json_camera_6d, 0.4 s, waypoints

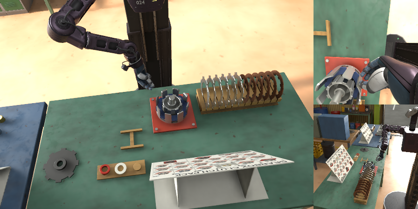R -23 -84 1032, 77 64 4, -31 31 90, 8, tips 13 29 104, 20 50 105, 5 50 105, -9 34 55, -18 33 50. Base. Camera 912, -6 -58 -81
{"arm": {"position": [-0.023, -0.084, 1.032], "rotation": [-0.564, 0.703, -0.434, -0.309, 0.307, 0.900], "gripper": 0.008, "thumb": [0.013, 0.029, 0.104], "index": [0.020, 0.050, 0.105], "middle": [0.005, 0.050, 0.105], "ring": [-0.009, 0.034, 0.055], "little": [-0.018, 0.033, 0.050]}, "base": [0.000, 0.000, 0.000]}

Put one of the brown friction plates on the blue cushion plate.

{"arm": {"position": [-0.028, -0.132, 0.965], "rotation": [-0.564, 0.703, -0.434, -0.308, 0.308, 0.900], "gripper": 0.008, "thumb": [0.012, 0.030, 0.104], "index": [0.020, 0.050, 0.105], "middle": [0.005, 0.050, 0.105], "ring": [-0.009, 0.034, 0.054], "little": [-0.018, 0.033, 0.050]}, "base": [0.000, 0.000, 0.000]}
